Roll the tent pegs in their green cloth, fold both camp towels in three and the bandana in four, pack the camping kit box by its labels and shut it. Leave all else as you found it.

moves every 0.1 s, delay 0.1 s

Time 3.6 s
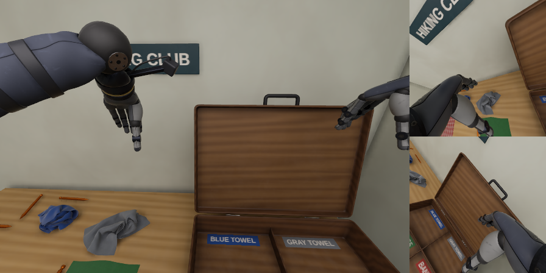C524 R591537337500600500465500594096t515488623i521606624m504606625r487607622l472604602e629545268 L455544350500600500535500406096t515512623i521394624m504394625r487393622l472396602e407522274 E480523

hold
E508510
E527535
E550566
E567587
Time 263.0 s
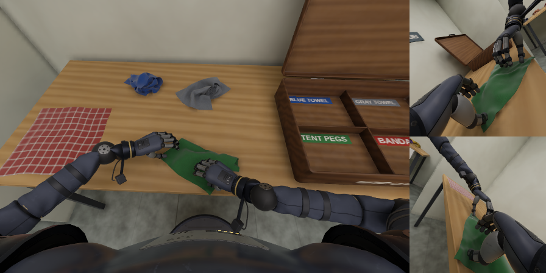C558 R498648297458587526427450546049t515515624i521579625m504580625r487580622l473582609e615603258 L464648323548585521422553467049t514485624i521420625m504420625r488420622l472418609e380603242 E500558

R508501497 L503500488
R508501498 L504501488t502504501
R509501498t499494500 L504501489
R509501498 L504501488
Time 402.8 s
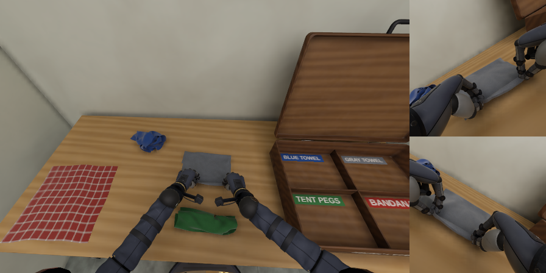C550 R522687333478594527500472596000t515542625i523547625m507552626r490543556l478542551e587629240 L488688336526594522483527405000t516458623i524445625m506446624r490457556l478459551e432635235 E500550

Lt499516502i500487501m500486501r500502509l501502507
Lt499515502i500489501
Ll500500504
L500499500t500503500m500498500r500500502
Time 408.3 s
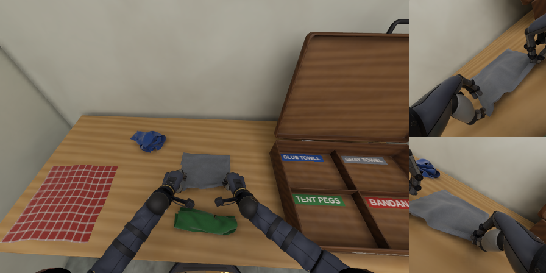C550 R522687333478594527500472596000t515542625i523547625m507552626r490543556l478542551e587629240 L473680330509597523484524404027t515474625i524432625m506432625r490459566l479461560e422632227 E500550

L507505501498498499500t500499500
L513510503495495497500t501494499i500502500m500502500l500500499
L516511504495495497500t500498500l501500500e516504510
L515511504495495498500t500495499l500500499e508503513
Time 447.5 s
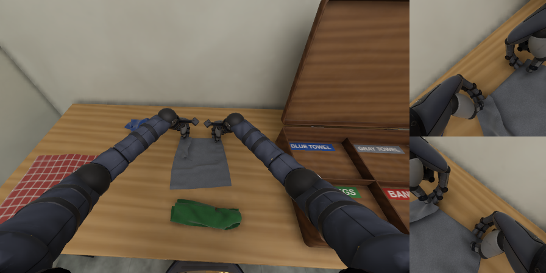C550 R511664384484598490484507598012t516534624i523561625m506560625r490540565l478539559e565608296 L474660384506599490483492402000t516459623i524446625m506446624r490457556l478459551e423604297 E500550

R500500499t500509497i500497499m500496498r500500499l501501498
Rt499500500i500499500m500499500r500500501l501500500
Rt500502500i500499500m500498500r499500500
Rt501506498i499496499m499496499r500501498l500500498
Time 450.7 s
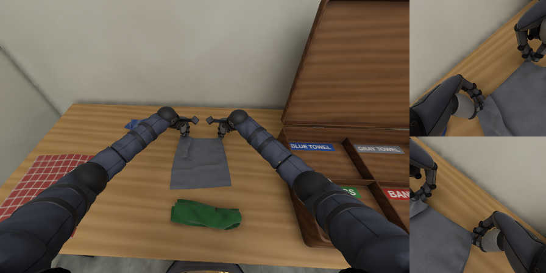C550 R520657381490599492495507600000t516542625i525551626m507550627r490540566l479539559e572609294 L474656383506599491483492402000t516459623i524446625m506446624r490457556l478459551e421603297 E500550

R506495497500502498500t499502499i499499499m499501498 L500497498
R502499499500501499500m499501498
L500500499499500500500
Rt501514495i498493498m499494497r500500498l500500499
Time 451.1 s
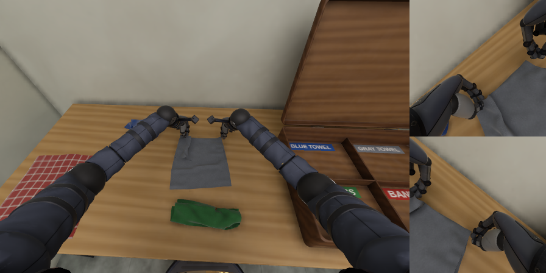C550 R521655380492599493497507600000t515542625i524552626m506551626r490540566l479539559e573609293 L474655382506599490483491402000t516459623i524446625m506446624r490457556l478459551e420603297 E500550

Rt501517493i497491497m499492496r500500497l501500497
Rt501513495i498493497m500494497r500500497 L500500500
Rt501509497i499495498m500496498r500500497l501501497
Rt501510496m500495497r500500497l500500498
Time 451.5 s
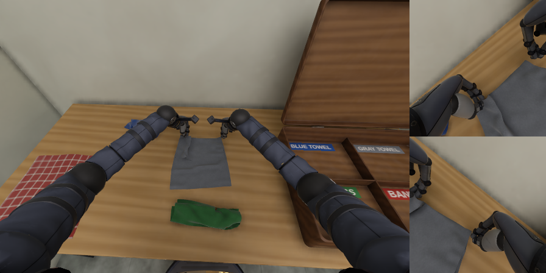C550 R521655380492599493497507600000t515544624i524551626m506550625r490540562l479539556e573609293 L474655382506599490483491402000t516459623i524446625m506446624r490457556l478459551e421603297 E500550

Ri498494498l500500498
Rr500501498l500501498
hold
Rl500501499
Rr499501499
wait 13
R494501502500499500500 L498501500500500497500
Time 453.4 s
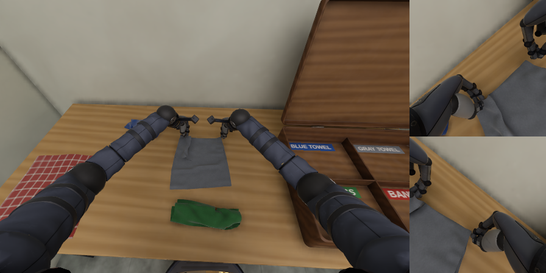C550 R521655380492599493497507600000t515544624i524551626m506550625r490542559l478541553e573609293 L474655382506599490483491402000t516459623i524446625m506446624r490457556l478459551e421603297 E500550

R488503505501498500500t500504498i499499499m500500499r500500501l501500501 L495501499500500494500
R485504506502497499500t500491500i500509500m500510500r500499504l501499504 L493502499500500493500
R485504506502497499500t500482501i501517501m500514501l500499504 L494502500500500493500
R486503506502497499500t500481501i501511500m500515501l500500503 L495502499499500493500
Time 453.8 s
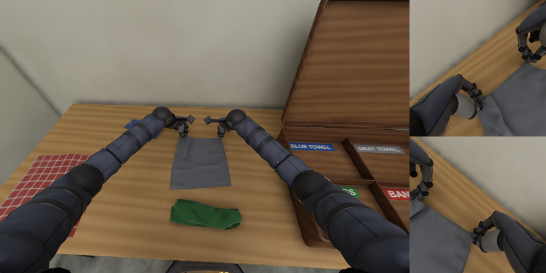C550 R516657382493600494493506600000t515541624i524555626m506556625r490541561l479540556e568608295 L472656382514598490483492402000t516458623i524446625m506446624r490457556l478459551e418604295 E500550

R488504506502497499500i500510499m500511500r500500502l500500502 L495502499499500494500
R493507503i499505499r500500502 L496501500500500496500
R497509500r500500502
R500511498r500500502l500499501
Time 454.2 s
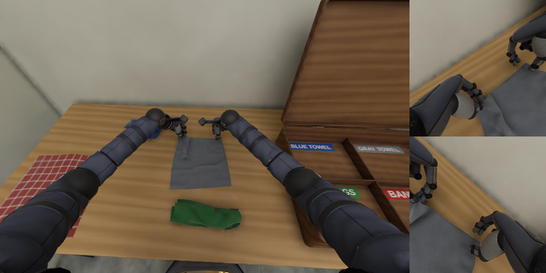C550 R512659384494600495490504599029t515525625i524568625m506569625r490541564l479540558e564608296 L471657382521597489482493402000t516459623i524446625m506446624r490457556l478459551e416605294 E500550

R501511498
R500510499
R499509500e501499501
R500506500e502500501
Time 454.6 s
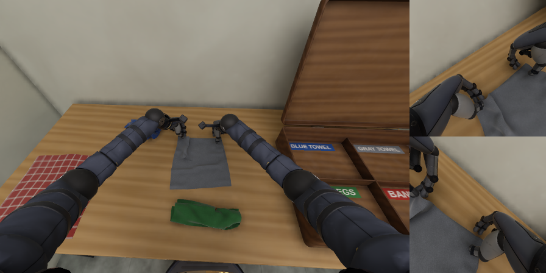C550 R512664384494600495490504599030t515524625i524569625m506570625r490540566l478539559e564608296 L471657382521597489482493402000t516459623i524446625m506446624r490457556l478459551e416605294 E500550

R501502500e501501500
Re500500499
Rm500500501
Rt500504500i500497500m500498501
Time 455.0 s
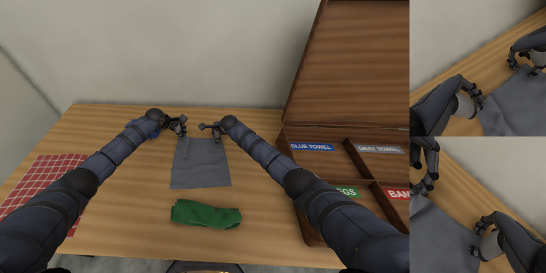C550 R512665384494600496490504599030t515524625i524569625m506569625r490540566l478539559e564608296 L471656382521597489482493402000t516459623i524446625m506446624r490457556l478459551e416605294 E500550

Rt500506500i500496500m500496501
R500501500i500496500m500495500
Rt500502500i500499500m500499500
Rt500508498i499496499m500496499r500500499l501500499
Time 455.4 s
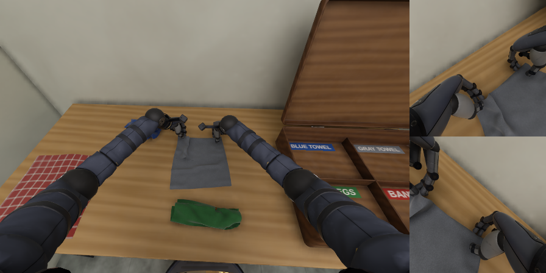C550 R512665384494600496490504599021t515529625i524565625m506565625r490540566l478539559e564608296 L471657382521597489482493402000t516459623i524446625m506446624r490457556l478459551e416605294 E500550

Rt501515496i499493499m500494498r500500497l501500497
Rt501516495i499492498m500492497
Rr500500497l501500497
R500500501t500501500i500498500m500498500r500500497
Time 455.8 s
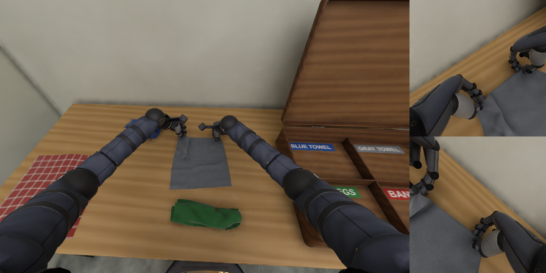C550 R512665384494600495490504599000t516543621i523558624m506559623r490540563l479539557e564608296 L471657382521597489482493402000t516459623i524446625m506446624r490457556l478459551e416605294 E500550

Rt499496501i500501500m500501501l501501498
Rt499495502i501501501m500502502r500500497l500500498
Rt499495502l500501498
Rt500496502i500501501r500501499
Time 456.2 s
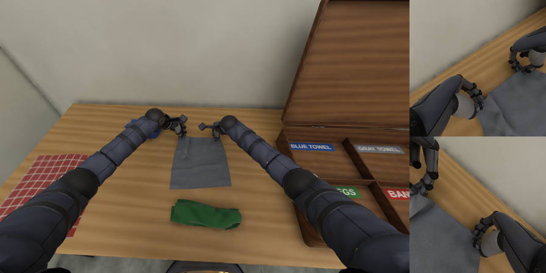C550 R512665384494600496490504599004t516540622i523559624m506559624r490540560l479539554e564608296 L471657382521597489482493402000t516459623i524446625m506446624r490457556l478459551e416605294 E500550

R500500500t499496502i500499501m500500502r500500507l500499506
Rt500499500i500500501m500500501r500500507l500499506
Rt501507498i500496499m500497499r500500503l500500503
R500501501t500499501i500499500m500500501r500500501l500500501
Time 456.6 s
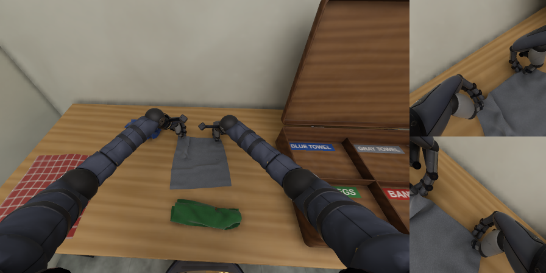C550 R512665384494600496490504599007t515537623i523559626m506559625r490540565l479539559e564608296 L471657382521597489482493402000t516459623i524446625m506446624r490457556l478459551e416605294 E500550

Rm500500501r500500501l500500501
Rt500498501i500499500m500500501
Rt500497501i500501500m500501501
Rm500502500
hold
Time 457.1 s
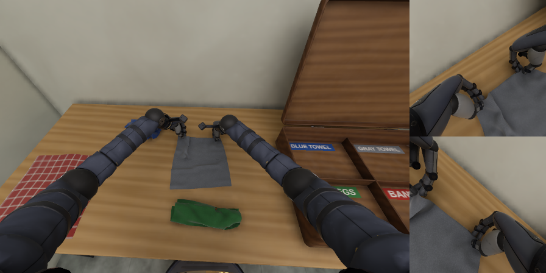C550 R512665385494600496490504599006t515537624i523558625m506558625r490540566l478539559e563608296 L471657382521597489482493402000t516459623i524446625m506446624r490457556l478459551e416605294 E500550

Rt500501500i500498500m500499500
Rt500504500i500495500m500496501
Rt500504500i500495500
R500501500t500505500i500494500m500495500
Rt500505500i500494500m500495500
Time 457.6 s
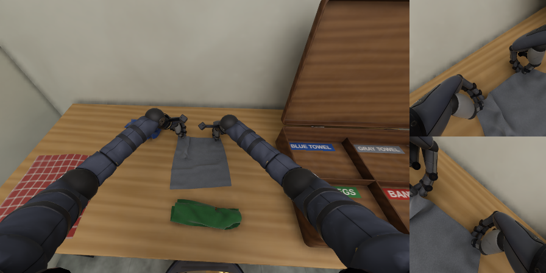C550 R512665385494600496490504599001t515539625i524554626m506555626r490540566l478539559e563608297 L471657382521597489482493402000t516459623i524446625m506446624r490457556l478459551e416605294 E500550

Rt500507500i500493499m500494500
Rt500503499m500493499
Rt500507497i499495498m500496498
Rt501517495i497492497m499492496r500500498l501500498
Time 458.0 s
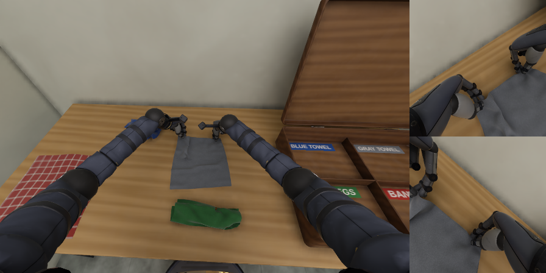C550 R512664385494600496490504599000t515538626i525550626m507551627r490540566l478539559e563608297 L471657382521597489482493402000t516459623i524446625m506446624r490457556l478459551e416605294 E500550

Rt501524493i496490496m499490495
R500498499t501520494i497493497m499493496r500500498 L500503500t500494498i499502499m500502499r500500501
R500493499t500506497i500503500m499501498r499500500l500500501 L500509500t499504500i500495500m500494500r500500503l501501504
R500492500t500493498i500508499m499510498r500500502 L500510500t499514501i500488500m500487501r500502507l501502507
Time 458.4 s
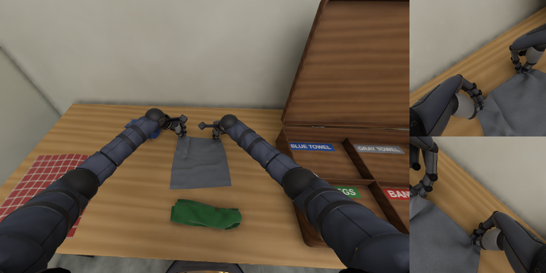C550 R512664385494600496490504599000t515540626i524550626m507552627r490540564l479539558e564608297 L471657382521597489482493402000t516458623i524445625m507446624r490457557l478459551e416605294 E500550

Rt500489498i500510499m500512499l500500502 L500505500t499517502i500486501m500486501r500502508
Rt500488499i500513500m500511500 Ll500501504
Rt500493500i500509501m500505501 Li500496500r500501503
Rt500498500i500504500 Ll500500501
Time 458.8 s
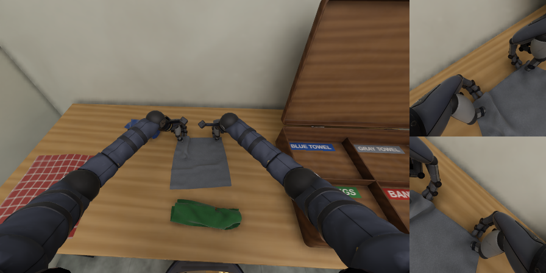C550 R512662385494600495490504599019t515530624i524563625m507564625r490540566l479539560e564608297 L471660382521597489482493402028t515474624i524431626m507431625r490459565l478461559e417605293 E500550

R500492501t500493500i500507500m500507500 L500494500t500506500i500494500m500494500
R500480501t500485500i500515500m500515499 L500482500t500513500i500488500m500488500
R500471500t500485500i500515500m500515499 L500473500t500511500
R501468499m500509500 L500471499
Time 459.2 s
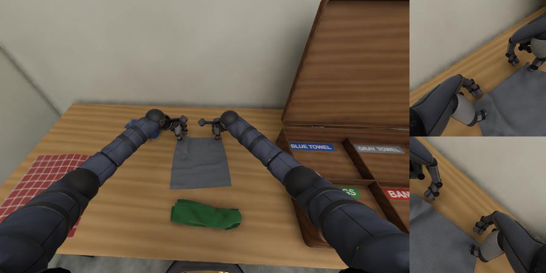C550 R512656385494600496490504599041t515519624i524575625m507575625r490540566l479539560e566606297 L471655382521597489482493402046t515483625i524422625m507422625r490460566l478461559e415604294 E500550

R502476489500499500500 L500478489501500502500
R504491471501497500500 L500492472502500504500
R507501458502496499500 L501502458503500504500
R508503453502496498500 L501503454504500505500e477510474
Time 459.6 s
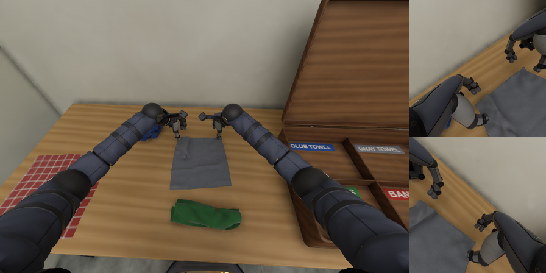C550 R513649376494600497488502599053t515513624i524581625m507581625r490540566l479539560e575610291 L471648374518598492483495402053t515487625i524419625m507419625r490460566l478461559e408606288 E500550

R507503453501496499500 L501504454503500505500e479508476
R507504454501495499500e528510474 L500505455503500505500
R507505455501496499500e527507474 L500505455503500505500
R507504454501496499500 L501504455503500505500
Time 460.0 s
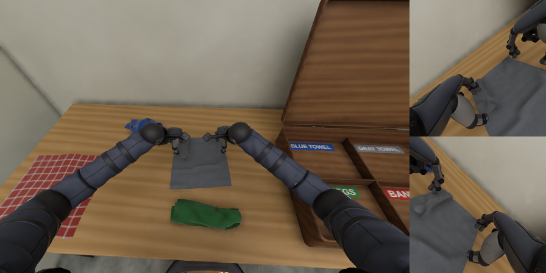C550 R517650357496600500482499598054t515513624i524581625m507581625r490540566l479539560e587614280 L471649354510599498483500401053t515487625i524419625m507419625r490460566l478461559e399609277 E500550

R507504453501495498500 L501504455503500505500
R507503454502496498500 L500504455503500505500
R505502465501497499500 L500504465502500504500
R502502484 L500502484
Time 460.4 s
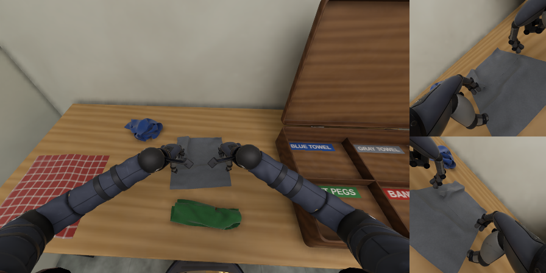C550 R520651337498600503476497597054t515513624i524581625m507581625r490540566l479539560e595617269 L471651335503600503483504401053t515487625i524419625m507419625r490460566l478461559e395613267 E500550

hold
R500501502 L500501502
hold
hold
